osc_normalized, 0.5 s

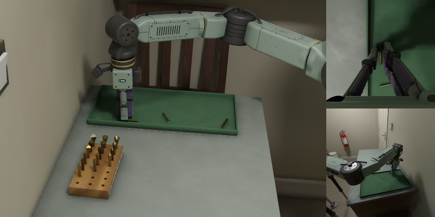R 806 -54 32, -3 0 -100, 7 -100 0, 12. Base. Camera 635 1270 790, 4 -87 -49, -100 -7 4

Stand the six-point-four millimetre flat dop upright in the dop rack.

[0.002, 0.002, -0.047, 0.000, 0.000, 0.000, 1.00, 0.000, 0.000, 0.000]
